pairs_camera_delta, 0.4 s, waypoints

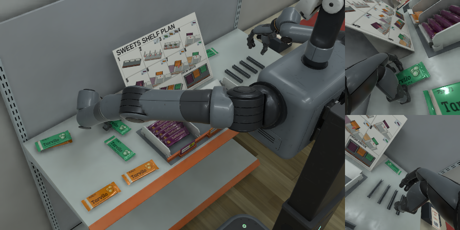R 360 -284 1714, -3 68 73, -66 -56 50, 42, tips 17 17 124, 26 76 125, 6 76 125, -13 40 67. L -229 32 1591, -3 71 70, -52 59 -62, 24, tips 17 -19 108, 26 -74 109, 6 -45 63, -14 -43 57. Base. Camera 1194, 3 -69 -73

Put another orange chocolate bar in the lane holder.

R: position x=+0 y=+0 z=+0 grip=+1 thumb thumb_x=+0 thumb_y=+0 thumb_z=+0 index index_x=+1 index_y=+0 index_z=+0 middle middle_x=+0 middle_y=+0 middle_z=+0 ring ring_x=+0 ring_y=+0 ring_z=-1 | L: position x=+0 y=+0 z=+0 grip=+10 thumb thumb_x=+0 thumb_y=+8 thumb_z=+4 index index_x=+0 index_y=-8 index_z=+4 middle middle_x=+0 middle_y=+1 middle_z=+7 ring ring_x=+0 ring_y=+2 ring_z=+6 | base forward=+0 left=+0 turn_left=+0.0
